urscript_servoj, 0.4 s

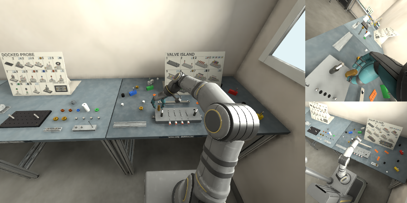R joints 23 20 28 93 29 63 -90, 481 107 62, 0 -1 -100, 16 99 -1, 27, tips 12 19 105, 18 59 105, 3 59 106. Torso joints 425. Base. Camera 22 156 551, 72 -2 -69, -3 -100 0
servoj([0.3983, 0.3564, 0.4903, 1.6234, 0.5121, 1.1077, -1.5748])
rq_move(169)
set_thumb([0.012, 0.019, 0.105])
set_index([0.018, 0.059, 0.105])
set_middle([0.003, 0.059, 0.106])
set_torso([0.425])
set_base([0.000, 0.000, 0.0000])

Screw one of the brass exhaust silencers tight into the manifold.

servoj([0.2468, 0.7480, 0.5667, 1.0771, 0.1835, 1.7232, -2.0620])
rq_move(200)
set_thumb([0.012, 0.026, 0.104])
set_index([0.018, 0.054, 0.105])
set_middle([0.004, 0.054, 0.105])
set_base([0.000, 0.000, -0.0001])
